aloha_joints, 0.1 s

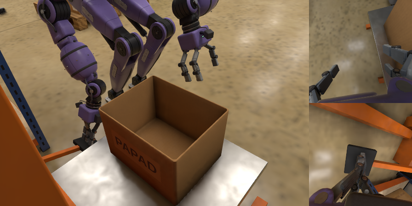R joints 15 21 -7 64 -17 -44 33, 180 -426 98, 0 -43 -90, 0 -90 43, 0. L joints 70 30 -63 103 11 -87 -100, 533 -49 397, 42 0 -91, 0 -100 0, 128. Torso joints 159. Camera 945 -707 873, -57 53 -62, 72 69 -7
[1.229, 0.526, -1.093, 1.804, 0.189, -1.514, -1.753, 1.00, 0.267, 0.360, -0.128, 1.121, -0.304, -0.767, 0.570, 0.00, 0.159]

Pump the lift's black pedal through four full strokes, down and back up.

[1.231, 0.524, -1.093, 1.801, 0.189, -1.516, -1.754, 1.00, 0.345, 0.354, -0.125, 0.942, -0.315, -0.663, 0.593, 0.00, 0.159]
